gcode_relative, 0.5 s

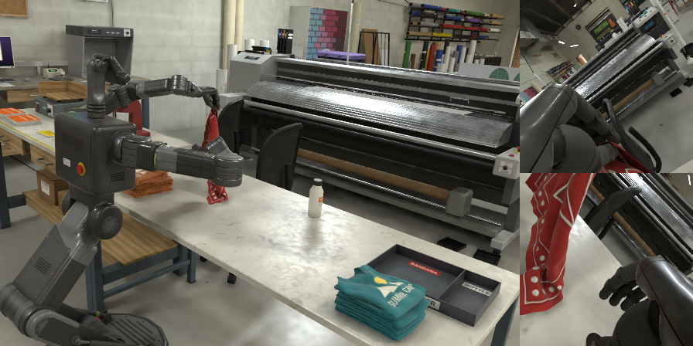R 470 -216 154, 23 10 -97, 89 38 25, 42, tips 15 18 124, 21 75 126, 4 75 125, -13 76 121, -28 77 109. L 617 4 396, 53 -7 -84, -84 11 -54, 0, tips 12 -39 124, 21 -49 125, 3 -51 126, -13 -47 122, -28 -49 109. Base. Camera -858 -1490 778, 73 60 -31, 65 -76 6

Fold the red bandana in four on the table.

T1 G91 G1 X0.8 Y-16.2 Z21.0 A1.3 B-2.9 C2.7 S41.9
T2 G91 G1 X2.1 Y4.6 Z60.3 A-0.9 B-5.7 C1.4 S0.0
